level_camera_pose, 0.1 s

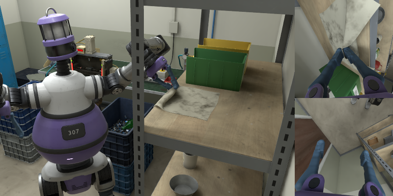R -482 527 774, 0 100 0, 93 0 38, 100. L 103 435 983, 67 69 -28, -63 73 27, 2. Camera 1855, 0 44 90, 100 0 0
R380632444500600500593500538100 L526609496567569472437573527002

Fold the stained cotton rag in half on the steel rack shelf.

R380632443500600500593500538100 L536608491556579476427561531000
